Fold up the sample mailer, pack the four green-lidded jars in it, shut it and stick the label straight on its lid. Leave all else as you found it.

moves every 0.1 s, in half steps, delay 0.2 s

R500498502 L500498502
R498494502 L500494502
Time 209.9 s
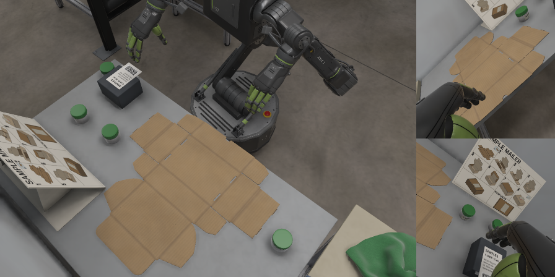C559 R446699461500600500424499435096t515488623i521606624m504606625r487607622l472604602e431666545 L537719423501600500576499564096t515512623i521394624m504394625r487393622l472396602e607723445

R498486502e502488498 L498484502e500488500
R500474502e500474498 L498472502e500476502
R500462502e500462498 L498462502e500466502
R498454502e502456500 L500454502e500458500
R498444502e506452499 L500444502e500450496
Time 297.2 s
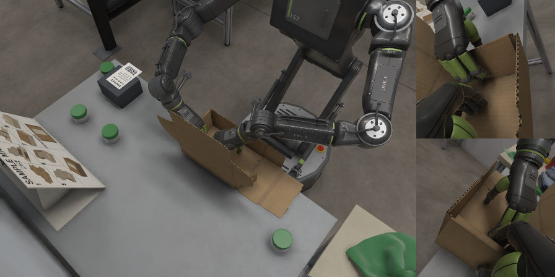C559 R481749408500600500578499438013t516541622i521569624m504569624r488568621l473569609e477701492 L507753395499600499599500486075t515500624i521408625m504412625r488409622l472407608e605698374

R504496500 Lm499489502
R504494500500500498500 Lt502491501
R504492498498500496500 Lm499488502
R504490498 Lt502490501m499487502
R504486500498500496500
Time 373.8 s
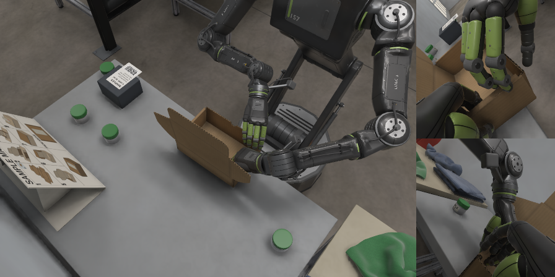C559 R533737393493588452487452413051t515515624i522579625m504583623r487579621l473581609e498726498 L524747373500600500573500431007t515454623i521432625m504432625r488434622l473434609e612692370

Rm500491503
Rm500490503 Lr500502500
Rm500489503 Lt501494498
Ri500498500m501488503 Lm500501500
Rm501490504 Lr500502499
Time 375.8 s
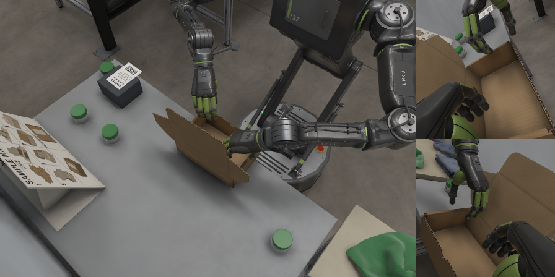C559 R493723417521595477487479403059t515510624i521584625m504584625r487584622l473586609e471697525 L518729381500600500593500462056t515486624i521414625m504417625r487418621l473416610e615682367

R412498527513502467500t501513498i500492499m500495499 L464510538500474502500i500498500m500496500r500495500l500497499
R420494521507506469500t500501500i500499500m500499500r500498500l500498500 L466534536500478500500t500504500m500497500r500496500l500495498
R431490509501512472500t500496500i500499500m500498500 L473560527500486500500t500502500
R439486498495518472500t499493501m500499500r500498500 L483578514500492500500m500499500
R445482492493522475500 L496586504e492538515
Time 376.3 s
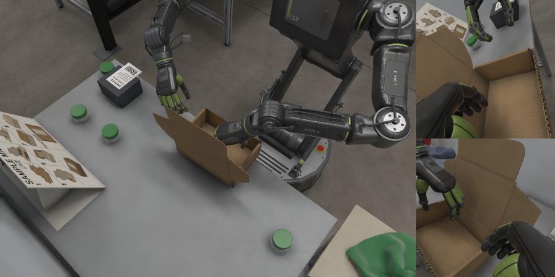C559 R470721423548586482478492403047t515518624i521579625m504581625r487581622l473582609e470693528 L508736389500600500599500484072t515497624i521410625m504410625r487409622l473409608e607685369

R449482489491522475500t500499500m500498500l500499500 L504574502e497530512
R449480489491522475500t500501500 L504550500
R446486484492522477500t500501500 L502534500
R447490469492518481500 L502528500
R445496452492512485500 L506526499
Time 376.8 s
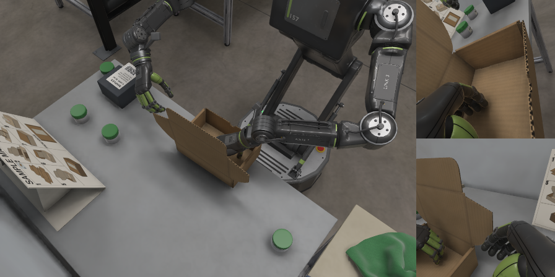C559 R455717419562570464457493410049t515515624i521579625m504578625r487580622l473581609e471695524 L507753390499600500599500485073t515498624i521410625m504411625r487409622l473408608e606693372

R442504430493506489500
R450508427493504493500 Lt500497501m500497501
R464506441495504494500 Lm500496501
R471502455496504496500 L510526499t500496501
R472502461496502496500 Lt500495500i499499500m499494501
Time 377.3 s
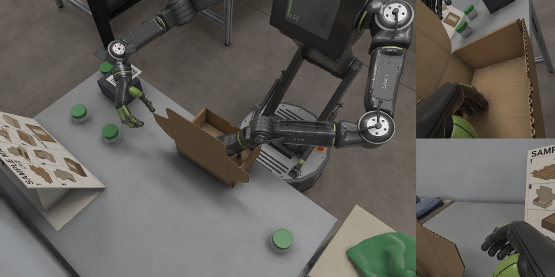C559 R441717403567559456450493414049t515515624i521579625m504578625r487580622l473581609e472694500 L506753390500600500599500485074t515500624i521410625m504412625r487409622l473408608e605693372

R479502468
R492500483 Lt500494501m499493502
Li500499501
Lt500494501
Li500501500m499493501
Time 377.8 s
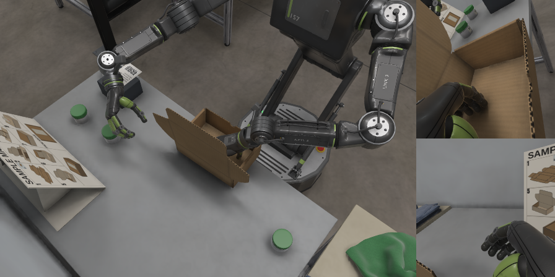C559 R437718397568557455450492414049t515515624i521579625m504578625r487580622l473581609e474687485 L507753390500600499599500485074t515499624i521409625m504411625r487409622l473408608e605693372

Lt500494500m499492501
Li500499500m500497501
R501500494 Lt500490500i500502500m500499500
Lt500491500i500502500
R502498498 Lt500493501i500502500
Lt500494501i500501500
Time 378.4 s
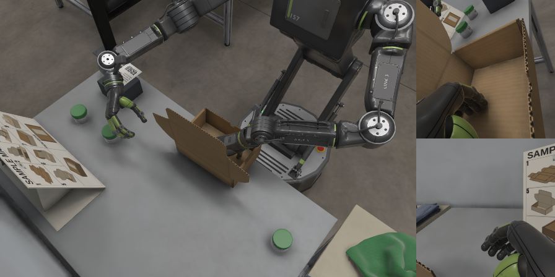C559 R437718396568557455449492414049t515515624i521579625m504578625r487580622l473581609e475687484 L507753390499600499599500485074t515499624i521409625m504411625r487409622l473408608e605693372

Lt500495501
R502498498 Lt500496501
R519498488498500500500 Lm500498501
R540496478
R550496475 Li500499500
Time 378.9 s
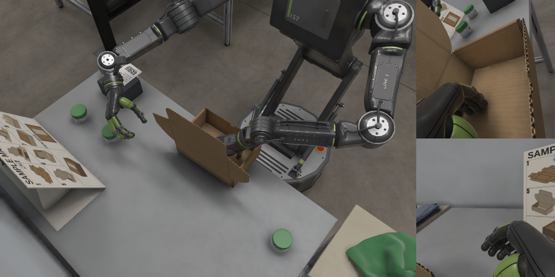C559 R438718396568557454449492414049t515515624i521579625m504578625r487580622l473581609e474689486 L507753390500600500599500485074t515500624i521409625m504412624r487409622l473408608e605693372

R550496475500498500500e500522522 Lt500496500
R546496495e496520537
R542496520e494526557
R538498536e495526567
R538504540e497522567
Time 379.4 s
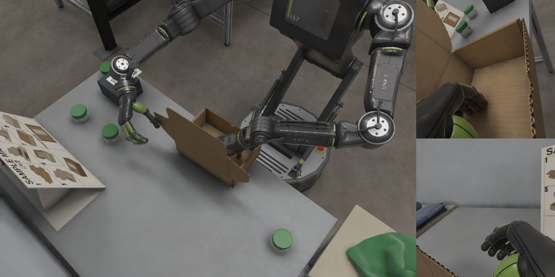C559 R450717392568557455450491414048t515516624i521579625m504578625r487580622l473581609e474697497 L507753390500600500599500485074t515500624i521409625m504412624r487409622l473408608e605693372

R540506538t501498500
R542510532i500499500m500499500r500499500l500499500
R548506517
R553500503t501499500i500496500m500497500r500496500l500497500
R551492485t501503500i500498500m500499500
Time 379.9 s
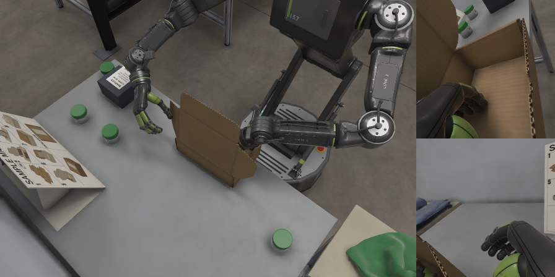C559 R460718402568557454450491414044t514519624i521579625m504578625r487579622l473581609e474701512 L507753390500600499599500485074t515500624i521409625m504412624r487409622l473408608e605693372

R547484469t502510499i500494500m500497500r500494500l500495500
R540476458t503521495i500489498m500494498
R533478454t505525493i500485497m500492498r500495500l500495500
R518486458t505529489i500483496m500490498r500496500l500495500
R506498463t504520492m500494499
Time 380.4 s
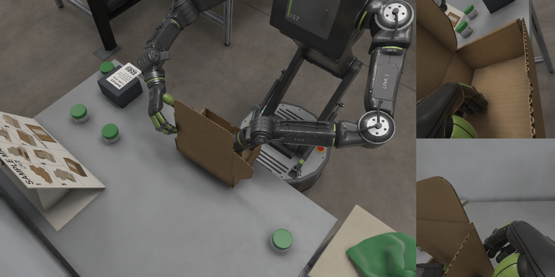C559 R472715396568557455450491414025t513531622i521570625m504572624r487573622l473575609e474701509 L507753390499600499599500485074t515500624i521409625m504412624r487409622l473408608e605693372

R501502468t503517493i499486496m500492499r500495500l500494500
R499504470t502514495i499486496m500493499r500494500l500494500
R504504477t502516494i499485495m500494499r500494500l500494500
Rt503518492i500483494m500495499r500495500l500496500
R509506493t503520490i500481493m500494498r500496500l500496500
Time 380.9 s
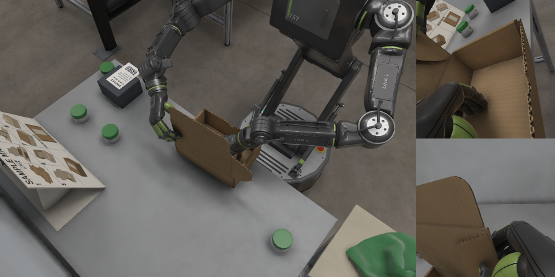C559 R471715388568557454449491414001t515545619i520562623m504561623r487565622l473567609e475701502 L506753390499600499599500486075t515500624i520408625m504412624r487409622l473408608e605693372

Rt503520490i500480493m500493498
Rt503521489i500479492m500493497r500498500
Rm500492497r500498500l500498500
Rt502522489i499479492
hold
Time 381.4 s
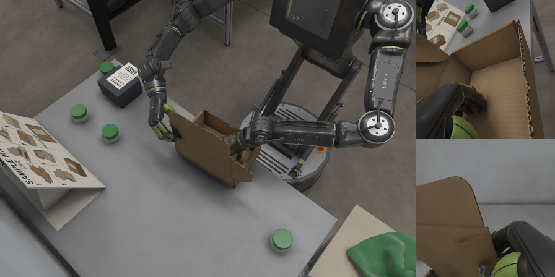C559 R471715388568557453449491414000t516545620i522561624m504559623r487560622l473562609e475701502 L506753390499600499599500486075t515500624i520408625m504412624r487409622l473408608e605693372

Rt501519491i498483494m501494498
R514506499502496500500t501507497i500493498m500497499
R518508502502492500500t501500500i501500500m500500499l500501500
R523510506500492500500t501498500i501502500m500502500r500503500l500503500
R521510506500492500500t501500500i501500500m500499500r500501500l500501500e499502506
R499506512t500499500i501501500m500501500r500502500l500502500
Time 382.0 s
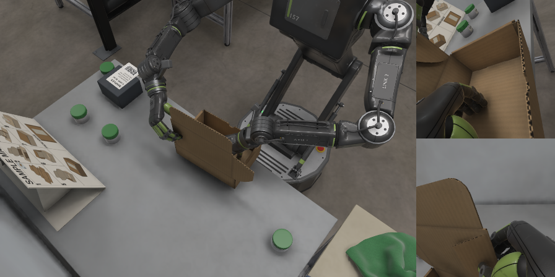C559 R472715389569557455451490413003t515544620i521563625m503560623r487559622l473561609e475702503 L507753390499600499599500486075t515500624i520408625m504412624r487409622l473408608e605693372

R476502521t500495501i501504500m500503500r500506500l500506500
R462500524t499476502i500518500m500516500r500519499l499517500
R458496524t499470502i500520499m501519500r500518499l499516500
R460490522t499476502i498516499m501516500l500512500
R462486520t500491501i499501500m500504501r500503500
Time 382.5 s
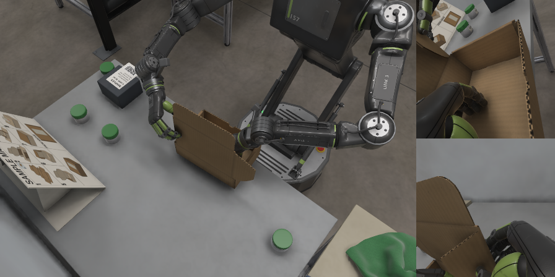C559 R469716393570557457454491412030t515529623i523576625m503572624r487573622l472574610e474701505 L507753390500600499599500486075t515499624i521408625m504411624r487409622l473408608e605693372

R462484518t500500501i499495501m500498501
R464482518502500500500t500504501m500496501r500498500l500499500
R478458502508502501500t500505500i500499500m500501500
R496430484516504502500t501511499i500497500m500499500r500497500l500497500
R505416473522504502500t500503500i500498500
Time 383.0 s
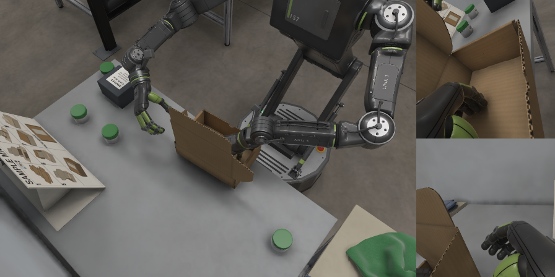C559 R459712399570557458453492412050t515515625i521580625m504580625r487579621l473581610e472697505 L507753390500600499599500486075t515500624i521408625m504412624r487409622l473408608e605693372

R507418473522506502500t501511498i500492499m500494499r500497500l500497500
R515424470521504506500t499498500i500496500m500495500e490434463
R528434465517502508500t500507499i500496500m500498500r500496500l500496500e496440460
R546450457513500513500t499497501m500498501l500498500e502450458
R561466451512500517500t500505500i500497500m500498500r500495500l500495500
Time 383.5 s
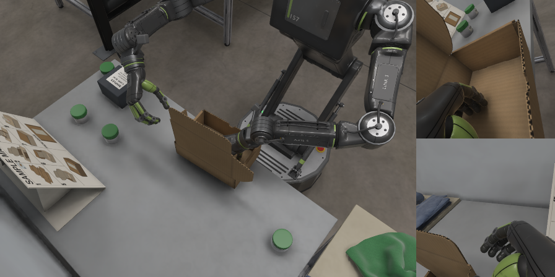C559 R461691392567566467450507414036t515523624i521574625m504575625r487576621l473577610e468679495 L507753390499600499599500486075t515500624i521408625m504412624r487409622l473408608e605693372

R569480449510500517500t500500501m500497500l500498500
R567492453507498513500t500503500i500496500m500495499r500495500l500496500
R545498469505498508500i500496500m500495500l500496500
Rt500501500i500496500m500495500
Rt500506499m500499500
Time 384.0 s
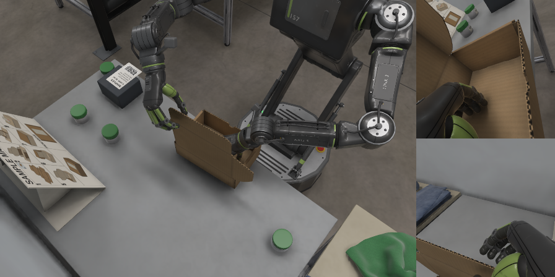C559 R477685379558577474450509414029t515526624i521570625m504571625r487569621l473572610e471672484 L507753390500600499599500486075t515500624i521408625m504411624r487409622l473408608e605693372

Rt501518495i499492498m500496499r500497500l500497500
Rt500503500i500496500m500495500r500495500l500495500
Rt500499502l500494500
Rt499495502i500499501m500496500r500496500
Rt500501500i500499500m500499500
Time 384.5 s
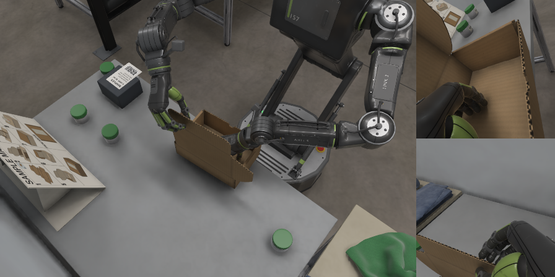C559 R478685379557578474450509414013t516536623i521563625m504565625r487564621l473566610e471672484 L507753390500600499599500486075t515500624i521408625m504411624r487409622l473408608e605693372

Rt502516494i500491497m500495498
Rt500503500i500499500m500499500
Rt501509497i500495499m500498499
Rt501508497i499496499m500498500r500497500l500497500
Rt499493502i500502501m500500501r501500500l500500499
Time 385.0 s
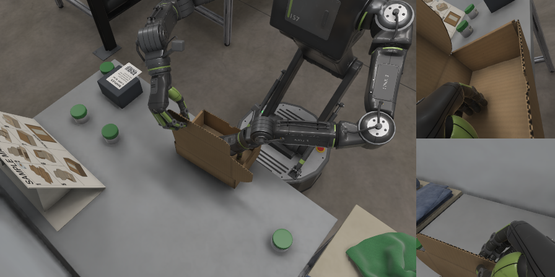C559 R478685379557578474450509414005t516540622i521559624m504560624r487561621l473563610e471672484 L507753390500600499599500486075t515500624i521408625m504411624r487409622l473408608e605693372

Rt499490503i500504501m500498501r500496500l500495500
Rt499491503m500497501r500495500l500495500
R502498502498500502500m500496500
R509500513489500509500m500495500r500495500l500494500
R519502526478500516500m500495500r500496500
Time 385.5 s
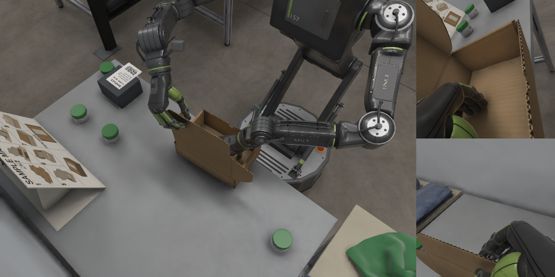C559 R478685379557578474450508414011t515533624i521561625m504557625r487556622l473557609e471672484 L507753390500600499599500486075t515500624i521408625m504411624r487409622l473408608e605693372

R524502534470500521500m500495500
R524502534470500521500t501508498i500497499m500499499r500501500l500502500
R519504526470500519500t502523492i500489497m500496497
R514508517470500519500t504535483i499482493m501493495
R511510511470500521500t504532481i499483492m501490494
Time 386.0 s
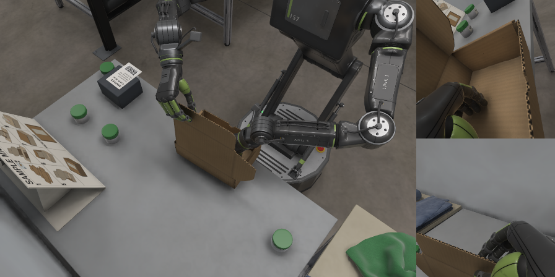C559 R482686385543578455450479416005t516537624i521560625m504553625r487553622l472554610e467681501 L507753390500600499599500486075t515500624i521408625m504411624r487409622l473408608e605693372

R507512507470500521500t504530483i499482492m501487493r500499500l500499500
R504514504470500521500t503528484
R504518502472500521500t503527485i499480491
R504524500472500521500t502526485
R502532496472500521500
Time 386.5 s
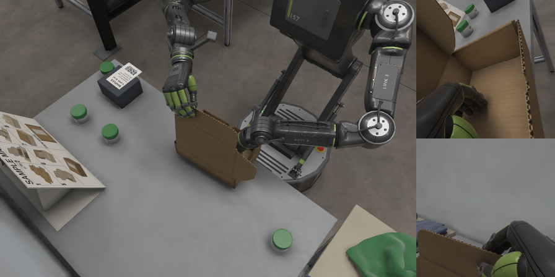C559 R483687387528569433458446427000t518546621i521559625m505554625r487553622l472555610e469691510 L507753390500600499599500486075t515500624i521408625m504411624r487409622l473408608e605693372

R499538492472500521500t501523486i503478490m500486493
R497544490474500521500t502526484i503480492m500488495
R497550488474502519500
R496554484474502519500
R494558481474502521500
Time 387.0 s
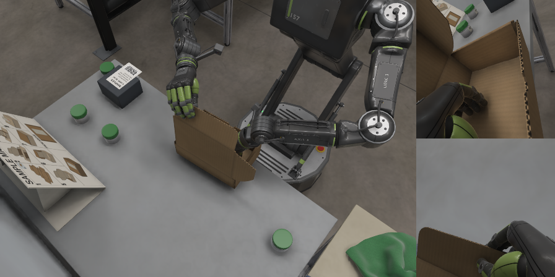C559 R483689388516550415473419447000t520550619i519561625m506556626r487553622l472554610e477708513 L507753390499600499599500486075t514499624i521408625m504411625r487409622l473408608e605693373

R494560481476502521500t500520487r501494497
R494562481476502519500
R496558482480502516500t500517490i501481493m500486494r501494497l500498499
R508536501498502502500t500508496i501493498m500494498r501497499l501499500
R522506522519502486500t501502499i500502500m500500499r501499500l501500500
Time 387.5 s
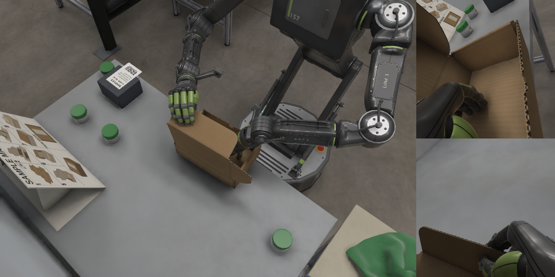C559 R481696385507525403492404474000t519551619i519562625m505559628r486557623l472556610e489721510 L507753390499600499599500486075t514499624i521408625m504411625r487409622l473408608e605693372

R534486537528500479500t501501498i499505500m500502499r501500499l501501500
R537480542530500479500t501503498i499502500m500499499r500497499l501499499
R527474543530500479500t500501499i499502500m501500500r500499499l500502500
R513466545528500479500t500493501i500506500m501506499r500506499l501506499
R501460548526500481500t497472504i501518500m500518499r501520498l501517500
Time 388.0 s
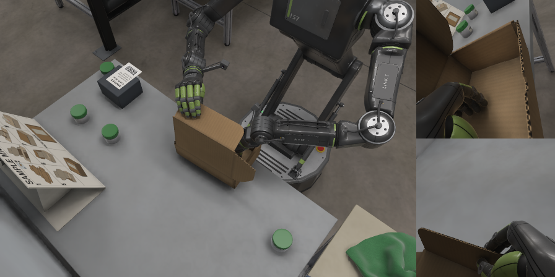C559 R488694395510539409482410459000t519549619i518565625m505562627r486559623l472557610e485718521 L507753390499600499599500486075t514500624i521408625m504411624r487409622l473408608e605693372

R497460549524500483500t497468504i501515500m499514498r501520498l500520499
R497476530515500488500t497476503i501507500m499510498r502515498
R499492510506500495500i502499500m499502499r501507499l500508499
Rr500500501
Rt499499501
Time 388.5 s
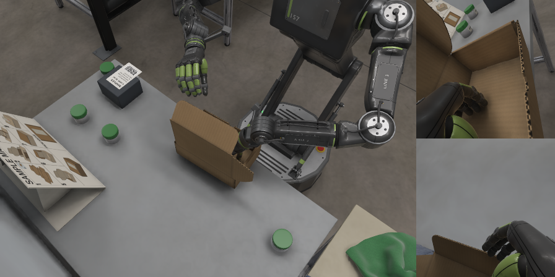C559 R489687406517554418470423444046t516518624i519580625m505579625r488581621l472579609e477706529 L507753390499600499599500486075t514499624i521408625m504411624r487409622l473408608e605693372

Rr500497501 L510522501
Rt499499500r500498500 L512488499502494500500t500498501m500498501r500499500l500499500
L516444498504486500500m500498501
L517404494506484501500t500501500m500499500r500499500l500499500
L525394493508486501500i500501500m500500499r500501500l500501501e526450477
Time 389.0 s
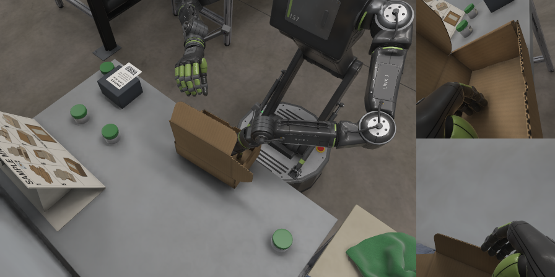C559 R488687405517554418470423443048t515516624i521578626m504579625r488579622l472581609e477706529 L508751390501600500599499489074t515497624i521408625m504409625r487408622l473407608e607692371

L529406493510488501500t501495500i500503500m500502500
L533422487514486503500t500496500i500504500m500504500r500504500l500502501
L542450478519482504500t501491500i500505500m500503500l500503501
L551476470523478506500t500497500i500504500m500503500r500503500l500505501
L555490468525478507500t500492500i500505500m500503500r500503500
